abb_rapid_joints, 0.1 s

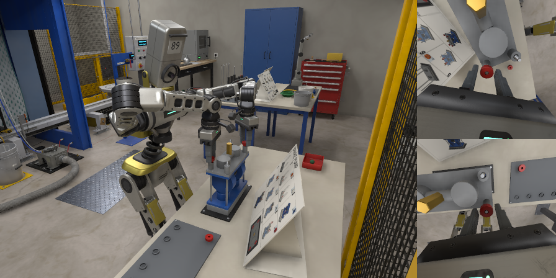R joints 127 32 -115 110 -61 78 54, 387 -109 247, 0 0 -100, 25 -97 0, 37. L joints 105 30 -90 98 -76 95 -53, 432 97 247, 0 0 -100, -86 52 0, 37. Torso joints 383. Base. Camera 877 -859 696, -51 77 -39, 83 55 -1
T_ROB_R: MoveAbsJ [127.3,31.8,-114.9,109.9,-61.4,77.7,53.7], vmax, fine, tool0;
T_ROB_R: g_MoveTo 37.2;
T_ROB_L: MoveAbsJ [104.8,30.5,-90.4,98.2,-76.4,95.2,-52.8], vmax, fine, tool0;
T_ROB_L: g_MoveTo 36.6;
Set_torso [382.6];
Set_base [0.0,0.0,0.0];

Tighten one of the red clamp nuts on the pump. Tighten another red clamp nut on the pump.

T_ROB_R: MoveAbsJ [124.2,33.2,-111.3,110.4,-64.0,80.0,27.2], vmax, fine, tool0;
T_ROB_L: MoveAbsJ [106.0,30.5,-92.2,98.4,-75.6,93.9,-24.0], vmax, fine, tool0;
Set_torso [383.5];
